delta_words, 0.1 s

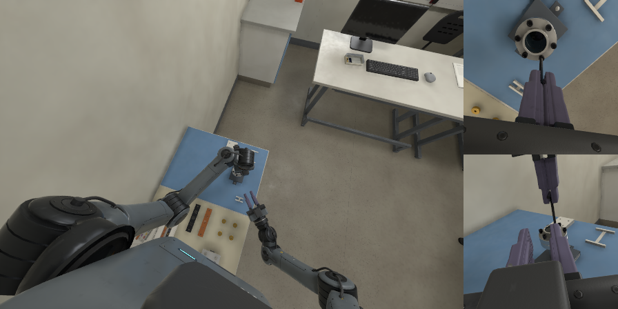R 88 832 68, -41 0 91, 91 0 41, 24. L 57 820 194, 0 100 0, 98 1 22, 4. Base. Camera 1013, 0 94 33, 100 0 0

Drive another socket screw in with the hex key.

R right 0 L right 0 tipaway 1 ccw 26 close 4 B500500500
